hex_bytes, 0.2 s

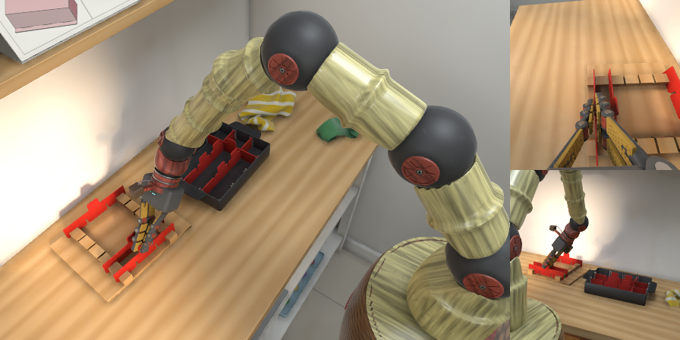R -263 860 527, -36 82 -44, -78 -1 62, 2. Camera 927, 1 74 67, 100 -1 0

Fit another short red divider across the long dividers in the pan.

7E97FE7F1800800800FFF
